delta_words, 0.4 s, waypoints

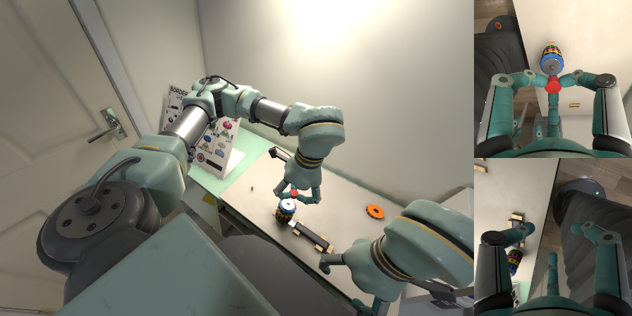R 240 461 77, 0 100 0, -81 0 -58, 66, tips 0 -41 146, 35 21 147, -36 21 147. L 162 445 277, 1 100 0, 23 0 97, 20, tips 0 19 131, 15 -9 132, -15 -8 132. Base. Camera 1441, 0 72 69, 100 0 0

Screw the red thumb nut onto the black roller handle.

R right 1 open 1t500500500i500500500m500501500 L left 4 down 13 ccw 1 tipleft 1 close 15t500492495i487507491m513505491 B500500500
